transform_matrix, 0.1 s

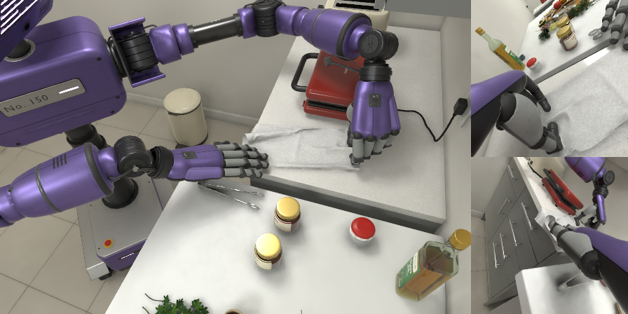R 601 413 860, 11 17 -98, -2 99 17, 52, tips 97 182 131, 47 251 169, 8 269 178, -31 254 170, -70 215 149. L 723 862 913, 1 -2 -100, -85 52 -2, 17, tips 29 -50 195, 30 -111 197, 11 -76 124, -17 -71 111, -38 -69 100. Camera 1203 285 1754, -59 21 -78, 42 91 -7
right matrix: -0.993 -0.023 0.112 0.601 -0.004 0.986 0.167 0.413 -0.114 0.165 -0.980 0.860; gripper: 0.052; thumb: 0.097 0.182 0.131; index: 0.047 0.251 0.169; middle: 0.008 0.269 0.178; ring: -0.031 0.254 0.170; little: -0.070 0.215 0.149
left matrix: -0.520 -0.854 0.011 0.723 -0.854 0.519 -0.016 0.862 0.008 -0.018 -1.000 0.913; gripper: 0.017; thumb: 0.029 -0.050 0.195; index: 0.030 -0.111 0.197; middle: 0.011 -0.076 0.124; ring: -0.017 -0.071 0.111; little: -0.038 -0.069 0.100

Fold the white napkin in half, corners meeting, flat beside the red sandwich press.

right matrix: -0.993 -0.018 0.118 0.603 0.001 0.987 0.159 0.413 -0.119 0.158 -0.980 0.860; gripper: 0.051; thumb: 0.097 0.182 0.130; middle: 0.008 0.266 0.182
left matrix: -0.517 -0.856 0.015 0.724 -0.856 0.517 -0.008 0.864 0.000 -0.017 -1.000 0.910; gripper: 0.018; index: 0.030 -0.112 0.197; middle: 0.011 -0.076 0.126; ring: -0.017 -0.071 0.112; little: -0.036 -0.069 0.101
